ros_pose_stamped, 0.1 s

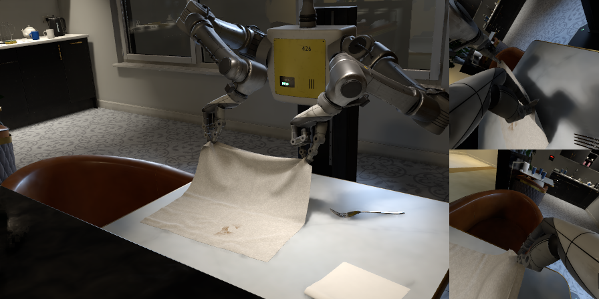R 615 -19 153, 26 -1 -97, -3 -100 1, 0, tips 17 43 134, 20 56 134, 7 48 68, -11 46 60. L 613 306 153, 26 -1 -96, 20 98 5, 0, tips 17 -42 134, 18 -56 134, 7 -49 68, -11 -47 60. Camera 1631 878 588, -72 -61 -33, -62 78 -6
right_pose: {position: {x: 0.6151, y: -0.0189, z: 0.1534}, orientation: {x: 0.991, y: -0.013, z: 0.131, w: 0.005}}
right_gripper: {position: 0.0000}
right_thumb: {thumb_x: 0.0174, thumb_y: 0.0432, thumb_z: 0.1336}
right_index: {index_x: 0.0205, index_y: 0.0556, index_z: 0.1345}
right_middle: {middle_x: 0.0070, middle_y: 0.0485, middle_z: 0.0680}
right_ring: {ring_x: -0.0110, ring_y: 0.0464, ring_z: 0.0600}
left_pose: {position: {x: 0.6128, y: 0.3062, z: 0.1530}, orientation: {x: 0.101, y: 0.986, z: 0.010, w: 0.132}}
left_gripper: {position: 0.0000}
left_thumb: {thumb_x: 0.0172, thumb_y: -0.0422, thumb_z: 0.1337}
left_index: {index_x: 0.0179, index_y: -0.0565, index_z: 0.1343}
left_middle: {middle_x: 0.0073, middle_y: -0.0488, middle_z: 0.0677}
left_ring: {ring_x: -0.0107, ring_y: -0.0471, ring_z: 0.0602}

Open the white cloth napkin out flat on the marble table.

right_pose: {position: {x: 0.5818, y: -0.0183, z: 0.1265}, orientation: {x: 0.994, y: -0.060, z: 0.095, w: -0.003}}
right_thumb: {thumb_x: 0.0193, thumb_y: 0.0647, thumb_z: 0.1247}
right_index: {index_x: 0.0215, index_y: 0.0372, index_z: 0.1255}
right_middle: {middle_x: 0.0070, middle_y: 0.0477, middle_z: 0.0685}
right_ring: {ring_x: -0.0110, ring_y: 0.0459, ring_z: 0.0603}
left_pose: {position: {x: 0.5799, y: 0.3061, z: 0.1263}, orientation: {x: 0.146, y: 0.985, z: 0.014, w: 0.093}}
left_thumb: {thumb_x: 0.0191, thumb_y: -0.0628, thumb_z: 0.1252}
left_index: {index_x: 0.0212, index_y: -0.0380, index_z: 0.1255}
left_middle: {middle_x: 0.0073, middle_y: -0.0489, middle_z: 0.0676}
left_ring: {ring_x: -0.0106, ring_y: -0.0472, ring_z: 0.0603}
